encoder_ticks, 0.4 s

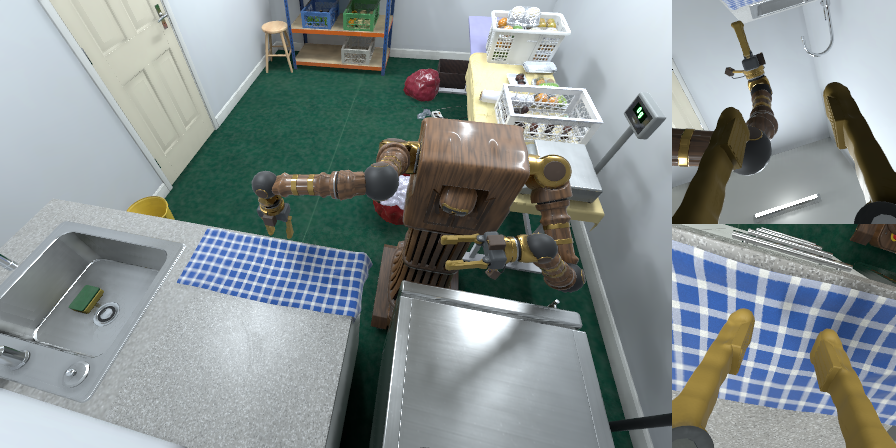R joints 120 -2 -82 93 -118 82 93, 366 -550 1016, 0 0 -100, 0 100 0, 46. L joints 52 20 147 123 77 58 175, 410 -54 1120, 17 -98 -14, 98 17 2, 60. Torso joints 332. Camera 876 -213 1796, -58 -17 -79, -23 97 -4
3408,2020,1117,3111,700,2984,3106,46,2645,2275,3717,3443,2926,2712,4041,60,332

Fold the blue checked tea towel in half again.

3386,2016,1139,3146,728,2949,3085,46,2642,2270,3722,3443,2924,2718,4036,60,332
